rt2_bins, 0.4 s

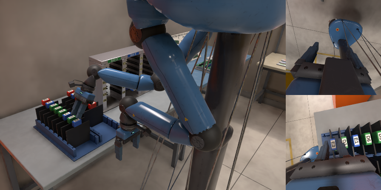R 468 245 181, 3 53 -85, 100 -1 2, 31. L 151 216 124, 0 0 -100, 0 -100 0, 94. Base. Camera -374 787 792, 56 -69 -45, -76 -65 5

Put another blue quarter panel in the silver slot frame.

0 125 131 126 128 131 128 172 128 128 128 128 128 128 0 128 128 128
